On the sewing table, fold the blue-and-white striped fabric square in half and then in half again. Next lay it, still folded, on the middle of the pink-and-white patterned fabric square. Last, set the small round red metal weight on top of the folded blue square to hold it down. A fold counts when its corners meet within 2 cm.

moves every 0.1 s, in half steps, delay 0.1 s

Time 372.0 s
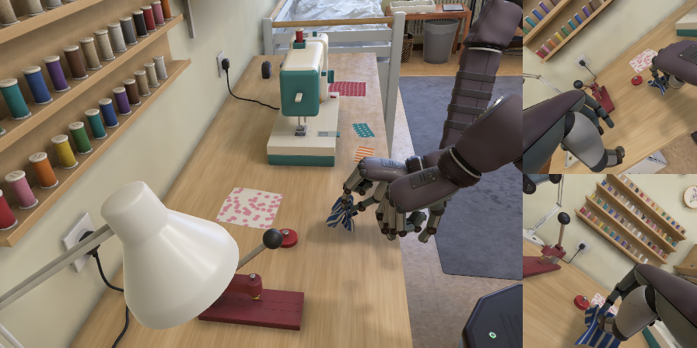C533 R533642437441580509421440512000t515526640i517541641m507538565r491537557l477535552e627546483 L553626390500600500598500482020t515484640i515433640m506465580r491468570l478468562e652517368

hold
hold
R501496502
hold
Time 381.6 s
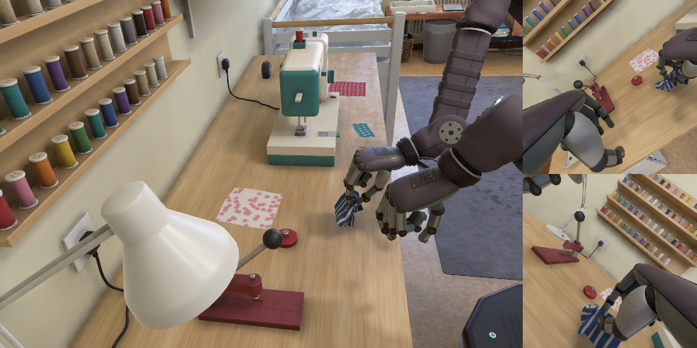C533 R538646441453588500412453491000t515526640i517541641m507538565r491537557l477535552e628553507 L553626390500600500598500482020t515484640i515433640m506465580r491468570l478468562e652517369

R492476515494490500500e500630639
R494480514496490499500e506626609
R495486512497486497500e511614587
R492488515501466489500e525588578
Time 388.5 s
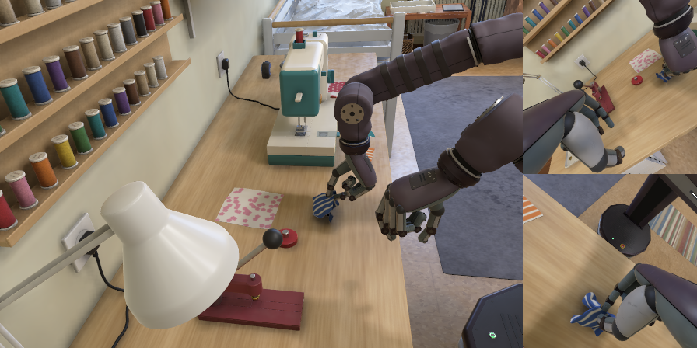C533 R532653455444582511581557485000t515526640i517541641m507538565r491537557l477535552e626559449 L552627390500600500598500482020t515484640i515433640m506465580r491468570l478468562e652517369

R532524494
R540518494
R546514494
R550510492
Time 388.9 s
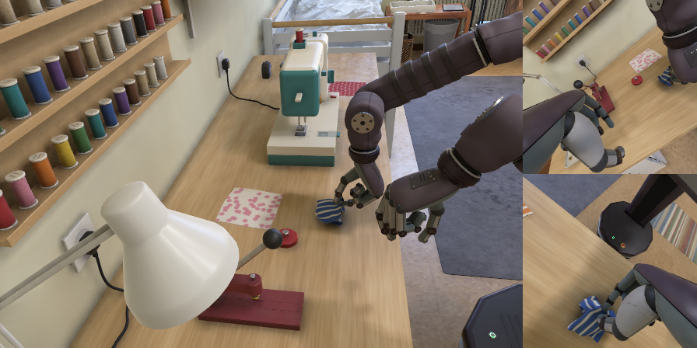C533 R537657454444582510581557485000t515526640i517541641m507538565r491537557l477535552e629555446 L552627390500600500598500482020t515484640i515433640m506465580r491468570l478468562e652517369

R550510492
R550510492
R548510493
R548512493
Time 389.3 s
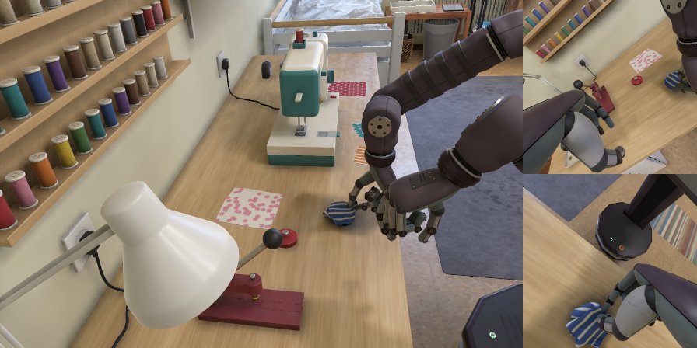C533 R546659452444582510581557485000t515526640i517541641m507538565r491537557l477535552e633550444 L553627390500600500598500482020t515484640i515433640m506465580r491468570l478468562e652517369

R544514494499500498500
R540516494501500496500
R532514496500500494500
R527510498
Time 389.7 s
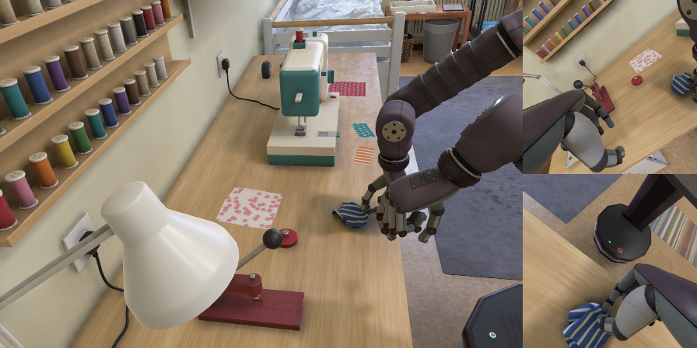C533 R553662451445583510582556485000t515526640i517541641m507538565r491537557l477535552e636548443 L553626390500600500598500482020t515484640i515433640m506465580r491468570l478468562e652517369

R518506498499500496500
hold
hold
hold
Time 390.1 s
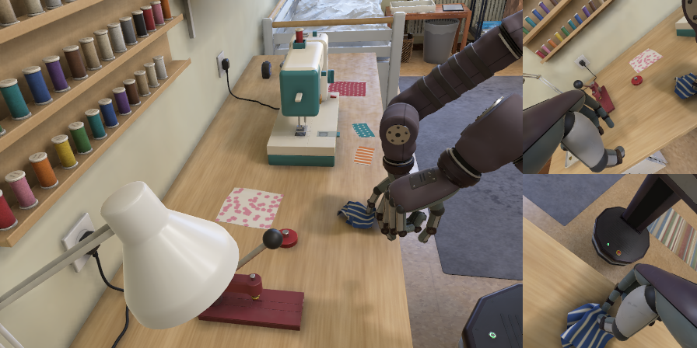C533 R555663451447584510583554485000t515526640i517541641m507538565r491537557l477535552e636548443 L553626390500600500598500482020t515484640i515433640m506465580r491468570l478468562e652517369

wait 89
Re496498508
Re492494521
Re489492533
R499494503
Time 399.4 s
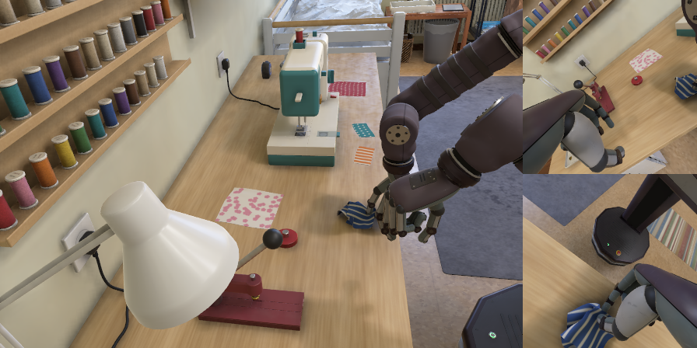C533 R555663451447584510583554485000t515526640i517541641m507538565r491537557l477535552e635547446 L552626390500600500598500482020t515484640i515433640m506465580r491468570l478468562e652517368

R493480504499500496500
R485464505497500490500e494512494
R472450505497500484500e486524490
R465440501496502480500
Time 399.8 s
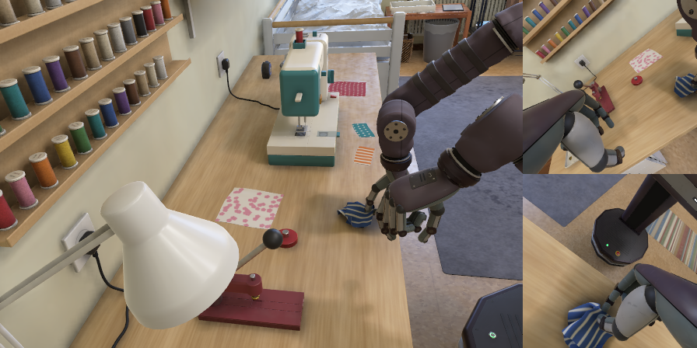C533 R553660451450586509584551485000t515526640i517541641m507538565r491537557l477535552e634548446 L553626390500600500598500482020t515484640i515433640m506465580r491468570l478468562e652517369

R460434498495510477500
R461430498494520475500
R467434496491536471500
R476440491488550470500
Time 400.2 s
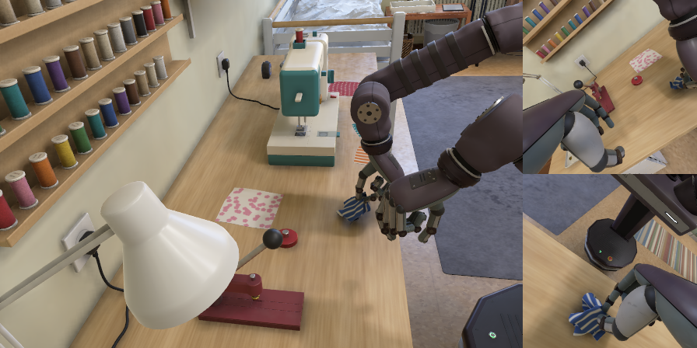C533 R547649451463592510589538477000t515526640i517541641m507538565r491537557l477535552e627555450 L552626390500600500598500482020t515484640i515433640m506465580r491468570l478468562e652517368

R488458489486570471500
R496474489483582472500
R501484489479592475500
R501488491476594478500
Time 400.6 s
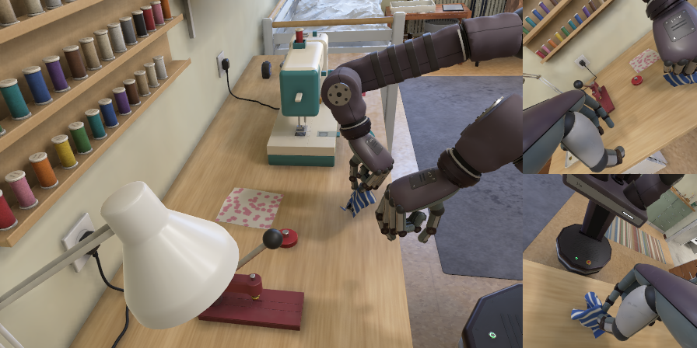C533 R546642449485598512577520439000t515526640i517541641m507538565r491537557l477535552e621562457 L552626390500600500598500482020t515484640i515433640m506465580r491468570l478468562e652517368

R503488491474594483500
R504490492470594486500
R506492494470594491500t501511497
R509492495469594495500
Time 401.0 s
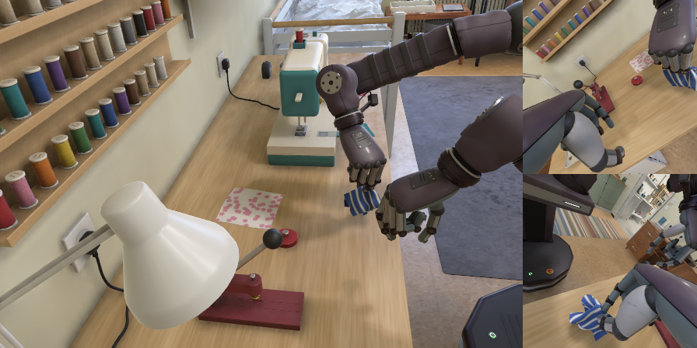C533 R546640446500600501532501405000t515526640i517541641m507538565r491537557l477535552e623556460 L553626390500600500598500482020t515484640i515433640m506465580r491468570l478468562e652517368

R513494494468594500500
R514496491468594504500e559420500
R516500491470594510500e565424494
R516502491473592513500e567430485
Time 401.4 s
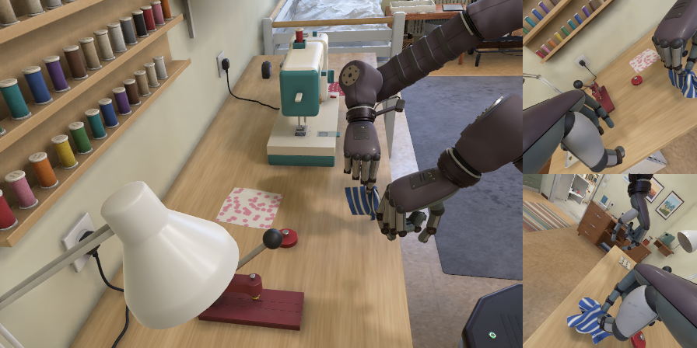C533 R547639444495598482476482405000t515527640i517541641m507538565r491537557l477535552e633543461 L553626390500600500598500482020t515484640i515433640m506465580r491468570l478468562e652517369

R519504494477586514500e561438495
R519506494481578514500e555448501
R518508492484572516500
R520510489488568516500
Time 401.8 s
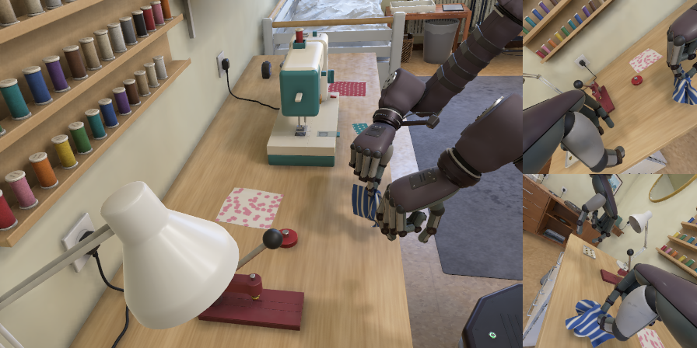C533 R549640442476594474435465432000t515527640i517541641m507538565r491537557l477535552e643533460 L553627390500600500598500482020t515484640i515433640m506465580r491468570l478468562e652517369

R519510488491566518500
R517510486494568521500e548526363
R517510486495570523500e558548339
R514508485497570524500e567568329
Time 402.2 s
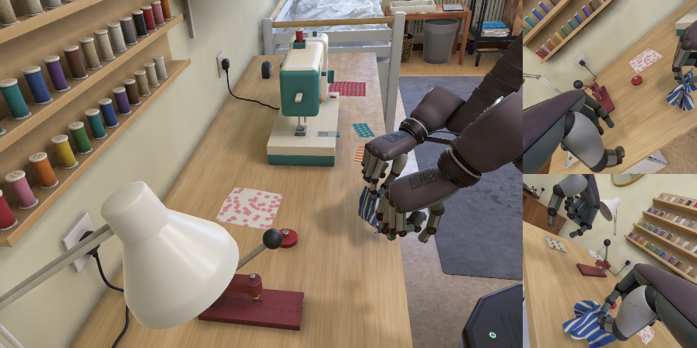C533 R550641440458589481418454466000t515527640i517541641m507538565r491537557l477535552e651536440 L553626390500600500598500482020t515484640i515433640m506465580r491468570l478468562e652517369

R514508485499564523500e574582338
R512506484500558521500
R510506484502554520500
R507504483503546516500e571590395
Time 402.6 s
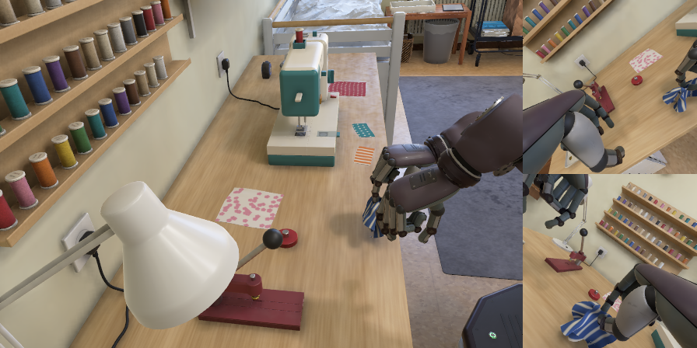C533 R552643439443582499418443499000t515527640i517541641m507538565r491537557l477535552e663549415 L553627390500600500598500482020t515484640i515433640m506465580r491468570l478468562e652517369

R506504486503528510500
hold
hold
hold
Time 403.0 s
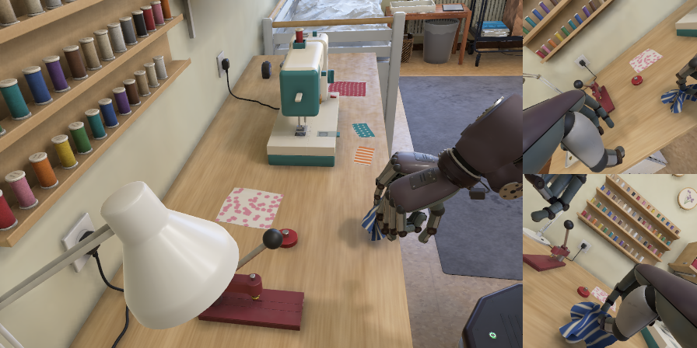C533 R552643437439579509422439511000t515527640i517541641m507538565r491537557l477535552e669556407 L553626390500600500598500482020t515484640i515433640m506465580r491468570l478468562e652517369

hold
hold
hold
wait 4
Re484478522
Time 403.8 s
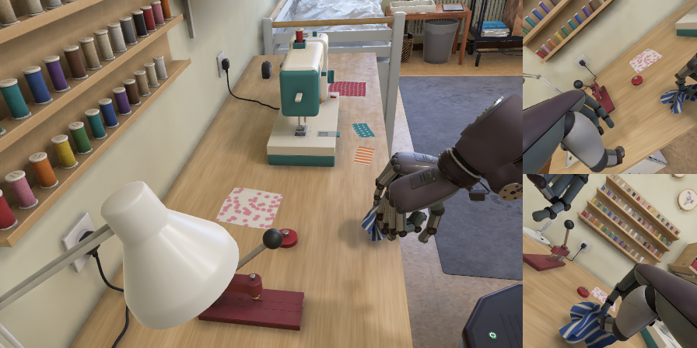C533 R552643437439579509422439511000t515527640i517541641m507538565r491537557l477535552e669557407 L553626390500600500598500482020t515484640i515433640m506465580r491468570l478468562e652517369

Re467454546
Re454440565
Re450440573
Re450444579
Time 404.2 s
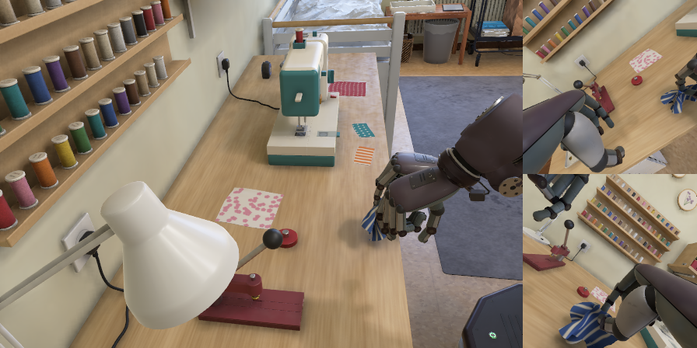C533 R552643437439579509422439511000t515527640i517541641m507538565r491537557l477535552e663548416 L552626390500600500598500482020t515484640i515433640m506465580r491468570l478468562e652517369

Re449450584
Re448456586
Re448464586
Re450470585
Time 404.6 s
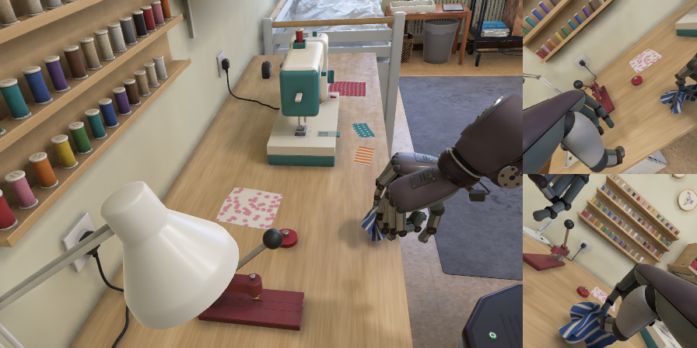C533 R552643437439579510422439511000t515527640i517541641m507538565r491537557l477535552e654540431 L552626390500600500598500482020t515484640i515433640m506465580r491468570l478468562e652517369

Re450478587
Re452484587
Re454490586
R493486498498500494500e473484578
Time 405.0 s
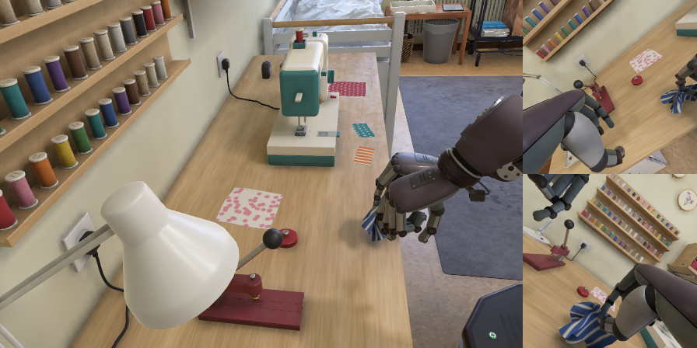C533 R552643437439579510422439511000t515527640i517541641m507538565r491537557l477535552e646536445 L553626390500600500598500482020t515484640i515433640m506465580r491468570l478468562e652517369

R479468494496500482500e497472568
R464454486495500470500
R451450478494500460500
R445460472492500456500
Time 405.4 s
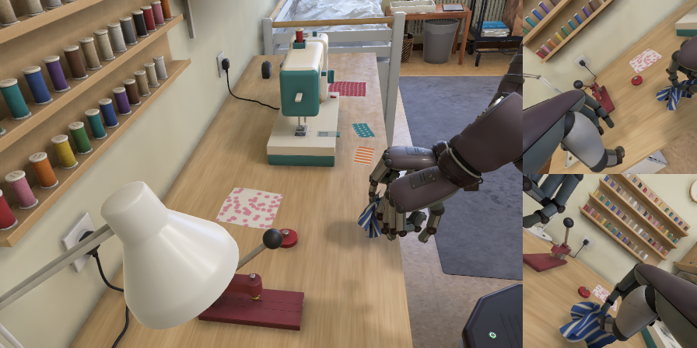C533 R547638435452587509414451513000t515527640i517541641m507538565r491537557l477535552e646532456 L553626390500600500598500482020t515484640i515433640m506465580r491468570l478468562e652517369

R443472466492498454500e469510554
R447488465490498455500e444528568
R457504472490498457500
R470520486492498461500
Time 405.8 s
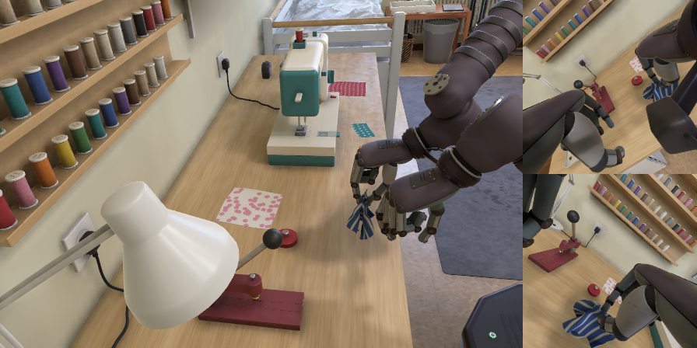C533 R539636429477597505404476515000t515527640i517541641m507538565r491537557l477535552e638535465 L552626390500600500598500482020t515484640i515433640m506465580r491468570l478468562e652517368

R486532502493498466500
R498540521494498475500
R508544539497498484500
R511542553497500490500
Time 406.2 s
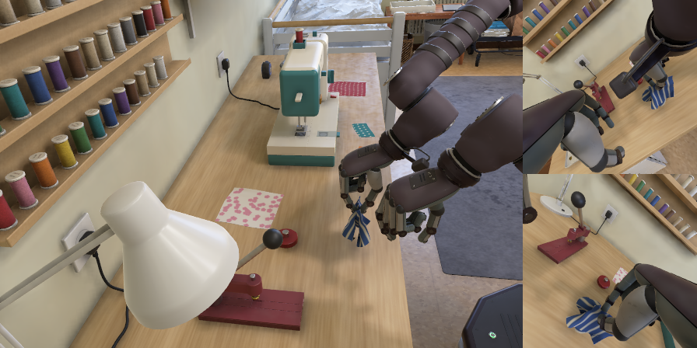C533 R538641430492600502401492515000t515527640i517541641m507538565r491537557l477535552e632541472 L552626390500600500598500482020t515484640i515433640m506465580r491468570l478468562e652517368

R513540561499500496500
R514536563
R514532563
R514530563
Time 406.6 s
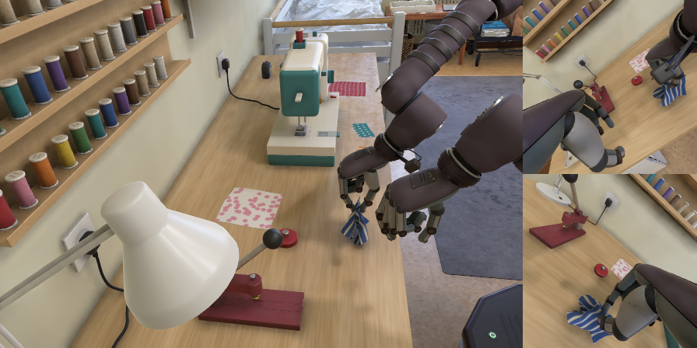C533 R540649441495600501401495514000t515527640i517541641m507538565r491537557l477535552e631542479 L553626390500600500598500482020t515484640i515433640m506465580r491468570l478468562e652517368

R514528565e504498520
R513524553e502498514
R508512533e502498508
hold
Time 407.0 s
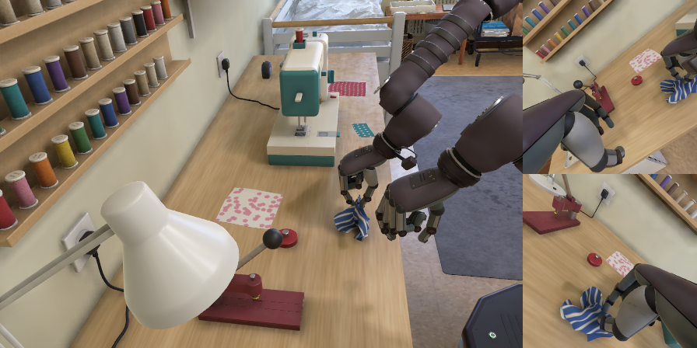C533 R542654451495600501401495514000t515527640i517541641m507538565r491537557l477535552e631541482 L553626390500600500598500482020t515484640i515433640m506465580r491468570l478468562e652517368

R504500505
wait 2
R502494499
R507476496
R512454490
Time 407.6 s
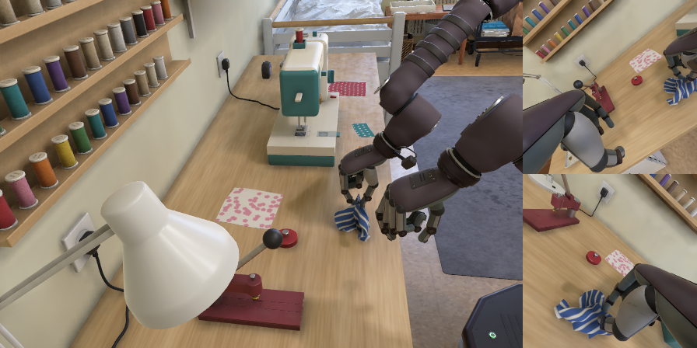C533 R542654451495600501401495515000t515527640i517541641m507538565r491537557l477535552e632540482 L552626390500600500598500482020t515484640i515433640m506465580r491468570l478468562e652517368

R513434489
R513420489
R513412494
R515404495
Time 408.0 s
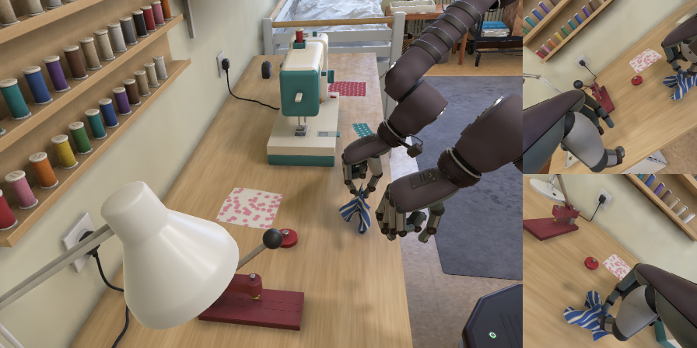C533 R544642449494600501401494515000t515527640i517541641m507538565r491537557l477535552e637535485 L553626390500600500598500482020t515484640i515433640m506465580r491468570l478468562e652517368

R516400497
R516398497
R514404498e538472519
R513412500e534476514
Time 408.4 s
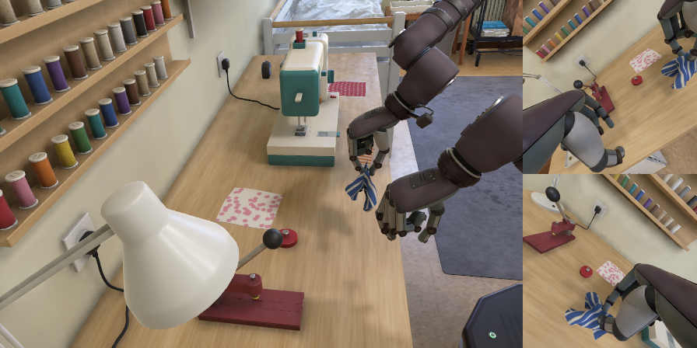C533 R546625448494600501401494515000t515527640i517541641m507538565r491537557l477535552e645530490 L553626390500600500598500482020t515484640i515433640m506465580r491468570l478468562e652517368

R510426499e526482510
R508444499e520490508
R504466501e510494505
hold
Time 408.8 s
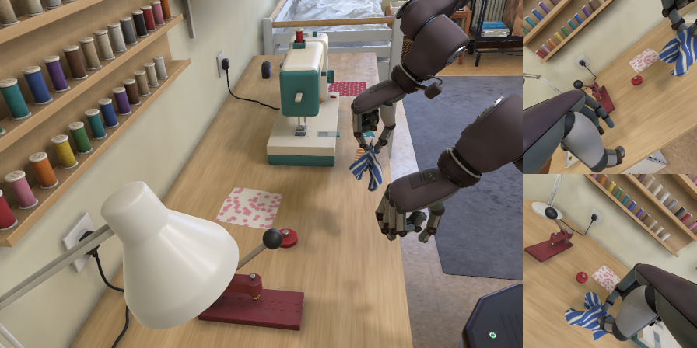C533 R547613448495600501401495515000t515527640i517541641m507538565r491537557l477535552e649527492 L553626390500600500598500482020t515484640i515433640m506465580r491468570l478468562e652517369

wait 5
R502498499
hold
hold
hold
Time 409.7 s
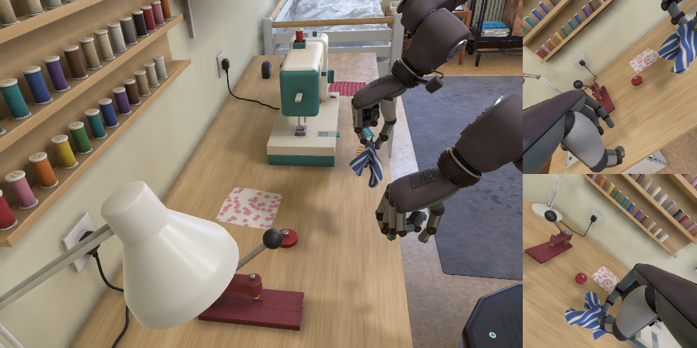C533 R547612448495600501401495515000t515527640i517541641m507538565r491537557l477535552e649527492 L553626390500600500598500482020t515484640i515433640m506465580r491468570l478468562e652517368

hold
hold
Le500498521
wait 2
Le500496521
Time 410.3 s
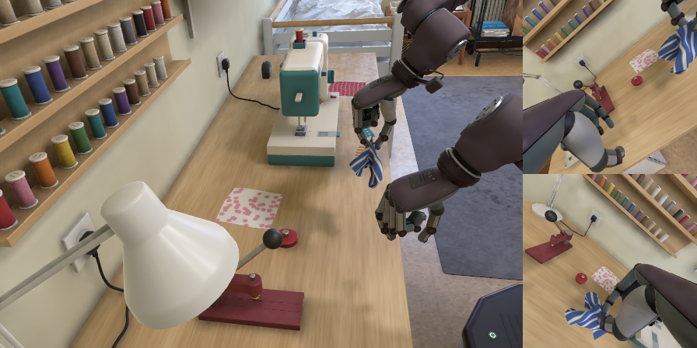C533 R547612448495600501401495515000t515527640i517541641m507538565r491537557l477535552e649527492 L553626391500600501598500482020t515484640i515433640m506465580r491468570l478468562e652516371

hold
hold
R503500501 Le500498532
Le499496549
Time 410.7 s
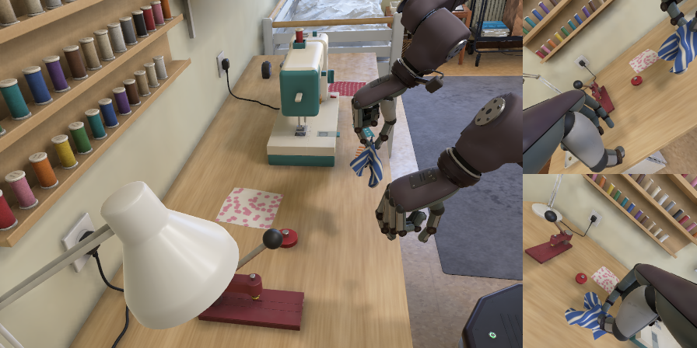C533 R547612448495600501401495515000t515527640i517541641m507538565r491537557l477535552e649527492 L553626390500600501598500482020t515484640i515433640m506465580r491468570l478468562e653516374

Le497496564
Le498498574
Le496502587
L501496504503496503500t500497500i500502500e498506587
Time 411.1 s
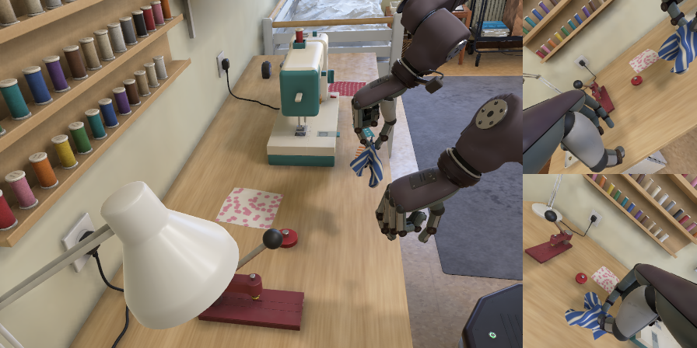C533 R547612448495600501401495515000t515527640i517541641m507538565r491537557l477535552e649527492 L553627390500600501598500482020t515484640i515433640m506465580r491468570l478468562e653515386

L501494508509492510500t501493499i501506498m500500497r500500498l500500498e502506579
R499498498500502500500 L502492514520488517500t500498500i500502500m501500500r499500500l500501500e505512589
R492498496500508500500 L503492522529482526500t500495499i500505499m500500499r500500499l500500499e502522613
R482498491500516500500 L502492531536476535500t500500501i500499501m500500502r500500501l500500501e499534628
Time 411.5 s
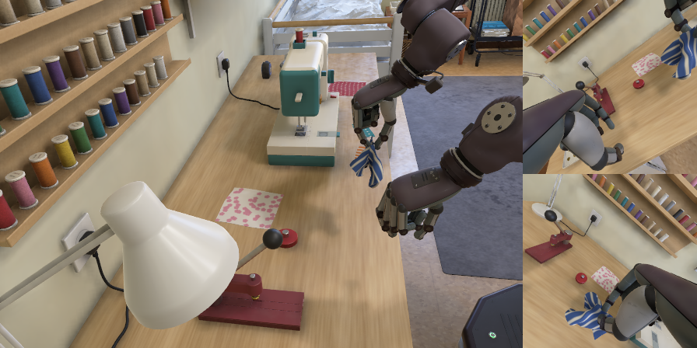C533 R547612448495600501401495515000t515527640i517541641m507538565r491537557l477535552e648527491 L552626392494599508599507487014t515479639i515436640m507465579r491468569l478469562e653517401

R473498488500524500500 L500494538540472540500t500501501i500499501e492544626
R467498483501530502500 L500496540543472543500r500500501l500500501e488550613
R463498484501532502500 L501498544545472542500t500502500e482554600
R460498481501534502500 L502500546545472542500e478556589
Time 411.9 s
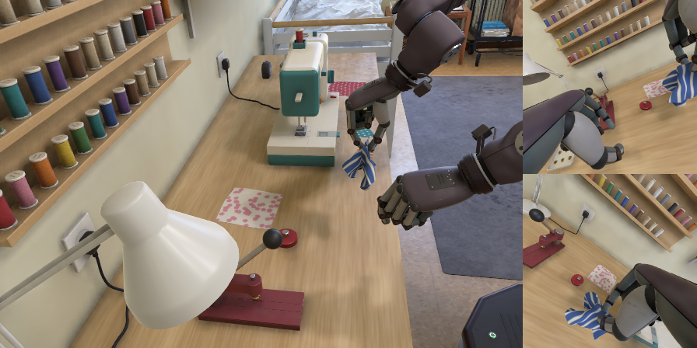C533 R542612446495600502405495529000t515527640i517541641m507538565r491537557l477535552e643530484 L551624400468590529595531507014t515480640i515435641m506465580r491468570l478468562e652525421

R458498482500536500500 L501504550545470542500
R458498482500536500500 L503508554547470542500
R458498482500536500500 L504510558547472542500
R461496483501534502500 L502512560547472542500
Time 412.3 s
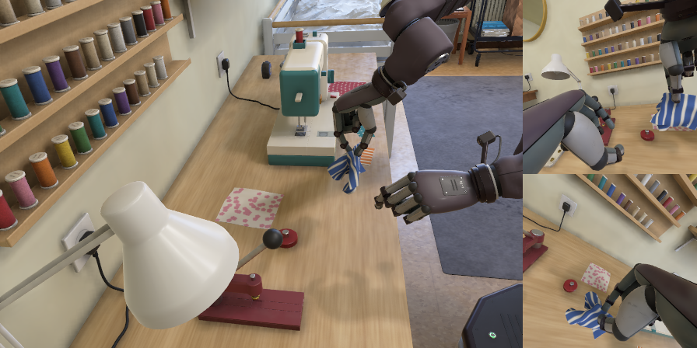C533 R535612443496600502413495549000t515527640i517541641m507538565r491537557l477535552e636537475 L549623410441569542581549533015t515481640i515435641m506465580r491468570l478468562e648535435

R465498484503532501500 L504514564547472542500e457552530
R470498484501528502500 L503514556541476535500e454536508
R475498487501522502500 L503510535526484523500e465518496
R482498491501516502500
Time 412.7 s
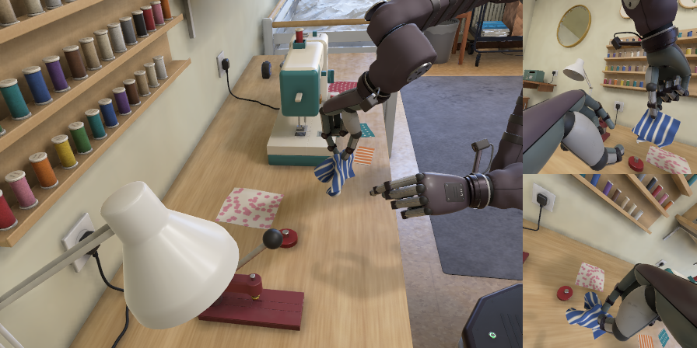C533 R528612440496600503424495565000t515527640i517541641m507538565r491537557l477535552e630544467 L548624420421541546561554558015t515481640i515435641m506465580r491468570l478468562e642542439

hold
L503498501
hold
hold
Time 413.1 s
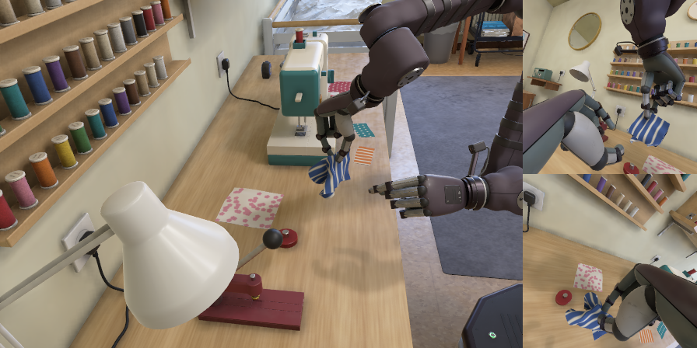C533 R526612439496600504427494569000t515527640i517541641m507538565r491537557l477535552e628547465 L548624421419537545559554561015t515481640i515435641m506465580r491468570l478468562e641543439

hold
hold
hold
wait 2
R501488502 L499494492499508503500e480498483
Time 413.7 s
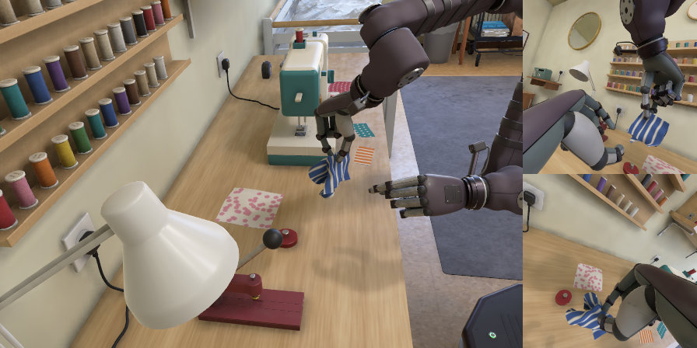C533 R526612439496600504427494569000t515527640i517541641m507538565r491537557l477535552e628547465 L548624421419537546559554560015t515481640i515435641m506465580r491468570l478468562e641542439

R501478502 L496486487497518505500e467500477
R498466501 L491478478495532510500e454508473
R498458501 L488472475494542513500e445520473
R498450501 L484470469492548513500
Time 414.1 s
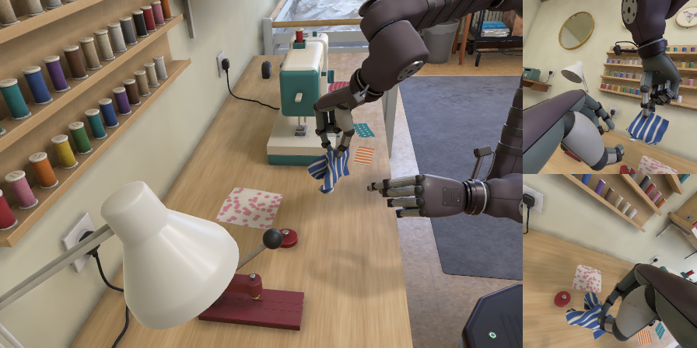C533 R526608440496600504427494569000t515527640i517541641m507538565r491537557l477535552e629546465 L547621419425535557565558549015t515481640i515435641m506465580r491468570l478468562e635543434

R499446503 L484468469492552515500e429524456
R499444503 L484466469490552516500e429526449
R499444503 L483464468491554518500e430532451
R498444501 L481464468490554516500e433538456
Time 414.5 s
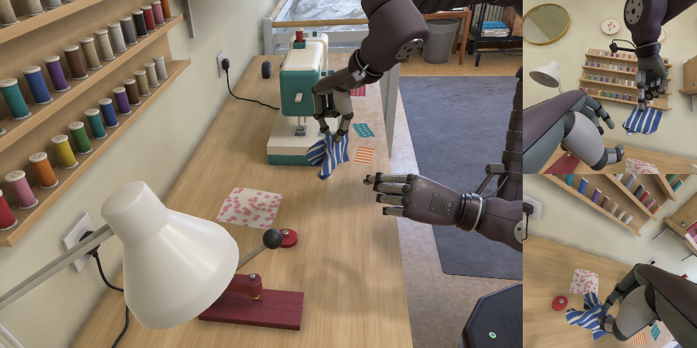C533 R525598440496600504427494568000t515527640i517541641m507538565r491537557l477535552e629546464 L544616415443533575571567524015t515481640i515435641m506465580r491468570l478468562e623548427

R501444502 L481464468492554515500e436534445
R499448503 L483466472492550515500e445518432
R499452504 L485468473492546513500e457504424
R501460502 L489472478493538511500e468496426
